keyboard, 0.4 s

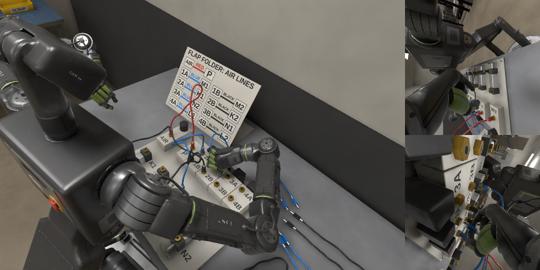R 73 744 626, -57 45 69, -74 9 -67, 3, tips 19 33 107, 18 57 108, 6 45 62, -10 43 55, -22 42 50. L -301 615 753, 61 79 -8, 13 0 99, 13, tips 15 -27 124, 15 -67 125, 6 -44 74, -10 -41 66, -21 -39 60. Base. Camera 826, 4 71 70, 100 -6 0

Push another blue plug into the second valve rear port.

R> f1 w3 x3 L> x1
